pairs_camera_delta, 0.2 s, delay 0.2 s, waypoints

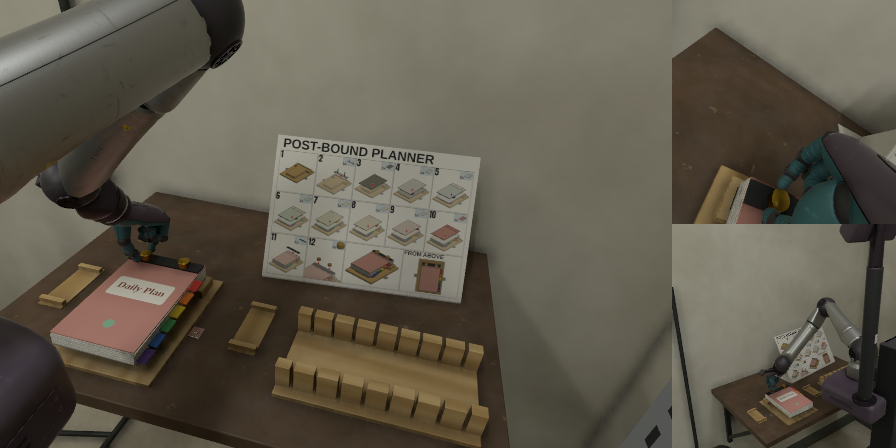R -371 54 825, -8 84 54, 39 -47 79, 11, tips 18 29 123, 16 65 124, 6 45 63, -10 42 57, -22 41 51. Base. Camera 592, 7 -84 -53

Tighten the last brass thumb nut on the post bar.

position x=+0 y=-1 z=+1 rotation rx=+1.6 ry=-19.5 rz=-12.4 grip=-1 thumb thumb_x=+0 thumb_y=+0 thumb_z=+0 index index_x=-1 index_y=-1 index_z=-1 middle middle_x=+0 middle_y=+0 middle_z=+0 ring ring_x=+0 ring_y=+0 ring_z=-1 little little_x=+1 little_y=-1 little_z=+0 | base forward=+0 left=+0 turn_left=+0.0
